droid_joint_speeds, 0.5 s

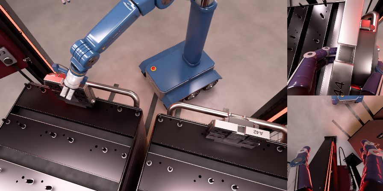R joints 135 0 61 0 -73 -90, 665 -223 187, -1 0 -100, 0 100 0, 126, tips 0 -75 146, 12 74 147, -12 74 147. L joints 116 11 44 13 -38 30, 836 308 126, 56 -11 -82, -56 -78 -28, 62, tips 0 80 136, 12 2 133, -12 0 131. Torso joints 755. Camera 710 801 815, -17 -42 -89, -87 48 -6

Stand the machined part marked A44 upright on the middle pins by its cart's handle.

[0.05, 0.01, 0.07, 0.00, 0.03, -0.01, 0.00, 0.000, 0.000, 0.000, 0.000, 0.000, 0.000, 0.000, 0.000, 0.000, -0.04, 0.00, -0.01, 0.02, 0.03, -0.03, 0.62, 0.000, 0.000, 0.000, 0.000, 0.000, 0.000, 0.000, 0.000, 0.000, 0.000]
